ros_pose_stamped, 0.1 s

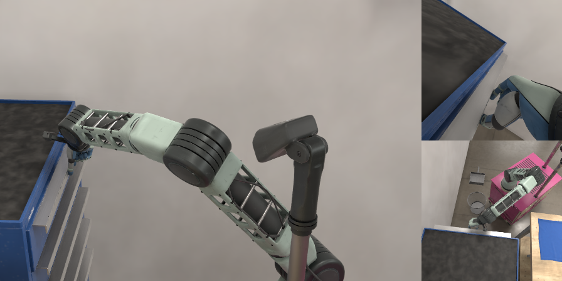R 913 164 101, 14 14 -98, 70 -71 0, 21, tips 13 17 104, 13 64 105, 6 36 62, -9 34 56, -18 33 50. Camera -409 1000 985, 61 -64 -46, -71 -70 3
pose: {position: {x: 0.9134, y: 0.1638, z: 0.1014}, orientation: {x: -0.920, y: -0.379, z: -0.094, w: 0.039}}
gripper: {position: 0.0210}
thumb: {thumb_x: 0.0130, thumb_y: 0.0166, thumb_z: 0.1043}
index: {index_x: 0.0131, index_y: 0.0638, index_z: 0.1051}
middle: {middle_x: 0.0055, middle_y: 0.0365, middle_z: 0.0622}
ring: {ring_x: -0.0085, ring_y: 0.0335, ring_z: 0.0556}
little: {little_x: -0.0176, little_y: 0.0330, little_z: 0.0503}

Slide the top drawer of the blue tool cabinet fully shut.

pose: {position: {x: 0.9203, y: 0.1706, z: 0.1018}, orientation: {x: -0.920, y: -0.379, z: -0.096, w: 0.040}}
gripper: {position: 0.0013}
thumb: {thumb_x: 0.0141, thumb_y: 0.0294, thumb_z: 0.1017}
index: {index_x: 0.0141, index_y: 0.0503, index_z: 0.1025}
middle: {middle_x: 0.0055, middle_y: 0.0365, middle_z: 0.0597}
ring: {ring_x: -0.0085, ring_y: 0.0335, ring_z: 0.0534}
little: {little_x: -0.0176, little_y: 0.0330, little_z: 0.0483}
